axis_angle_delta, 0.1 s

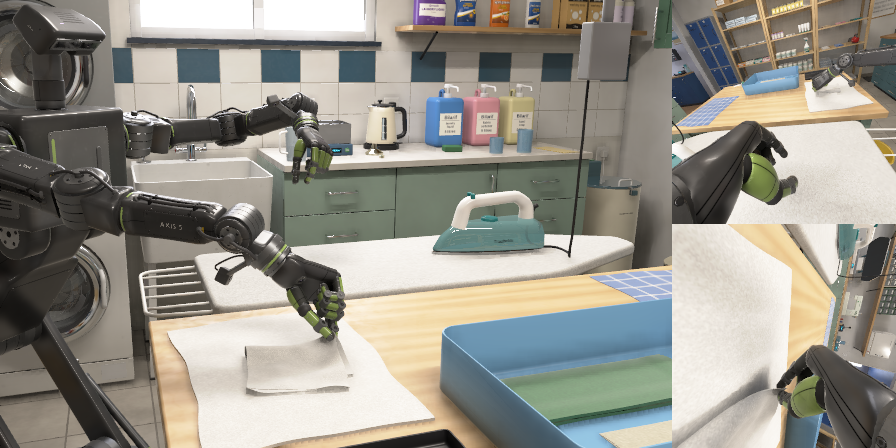R 794 -161 35, 63 -36 -68, 33 93 -18, 0, tips 9 41 123, 17 53 125, 7 44 64, -10 42 57, -22 41 51. L 470 323 185, -5 -46 -89, -91 38 -14, 17, tips 15 -24 124, 15 -69 125, 6 -43 74, -10 -40 66, -21 -39 60. Camera 1248 -1046 462, -44 87 -24, 89 45 1

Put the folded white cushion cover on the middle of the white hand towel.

right position: 0.0 0.0 0.0; gripper: 1.7; thumb: 0.6 -1.9 0.2; index: -0.2 1.8 0.1; middle: 0.0 -0.1 0.8; ring: 0.0 -0.2 0.7; little: 0.1 -0.1 0.5
left position: 0.0 0.0 0.0; rotation: -0.75 0.64 0.17 0.1; gripper: 1.7; thumb: 0.0 0.0 0.0; index: 0.0 0.0 0.0; middle: 0.0 0.0 0.0; ring: 0.0 0.0 -0.1; little: 0.1 0.0 -0.1
